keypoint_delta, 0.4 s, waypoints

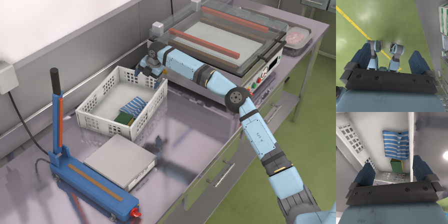R -84 1034 1392, -28 95 14, 84 31 -44, 94. L -30 1111 435, 0 100 0, -15 0 99, 94. Camera 2071, 1 66 75, 100 -1 0

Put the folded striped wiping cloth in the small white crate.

R599465425513513493517496491 L500500500
